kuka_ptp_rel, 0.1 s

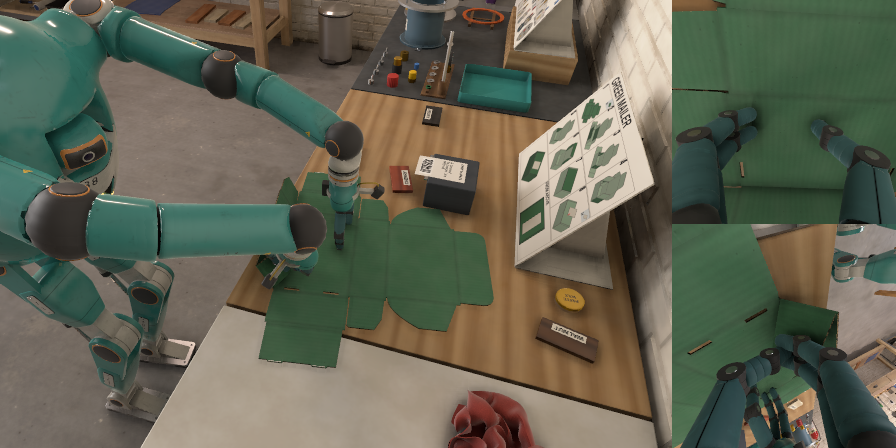R joints 105 43 -96 55 137 -75 -140, 575 -94 57, -26 43 -86, -90 20 38, 0, tips 0 0 142, 12 -1 144, -12 -1 144. L joints 103 14 -75 23 -93 82 -56, 653 51 19, 1 0 -100, 8 -100 0, 60, tips 0 39 146, 12 -38 146, -12 -38 146. Torso joints 431. Base. Camera 775 -666 742, -13 71 -70, 98 20 1

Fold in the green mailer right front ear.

R: PTP_REL {A1 -0.26, A2 1.94, A3 0.10, A4 2.70, A5 -0.41, A6 2.79, A7 2.27}
R: GRIP(0.4)
L: PTP_REL {A1 -0.05, A2 0.10, A3 0.01, A4 0.15, A5 0.01, A6 -0.02, A7 0.04}
L: GRIP(63.8)
